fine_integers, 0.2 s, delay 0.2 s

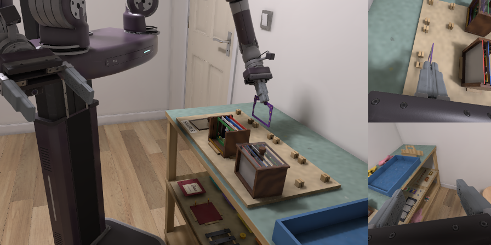R 289 -432 355, 90 -24 -38, -26 -97 -1, 94. L 500 331 161, 48 -48 -74, -71 -71 0, 1. Base. Camera 668 -784 543, -37 83 -41, 91 42 4
28882,-43242,35463,24765,-3384,16693,9400,49953,33060,16130,24913,-10348,9693,138,0,0,0

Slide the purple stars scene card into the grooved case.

28837,-43330,35442,24769,-3387,16711,9400,45849,25173,20342,24846,-10375,9648,26,-7,14,-5
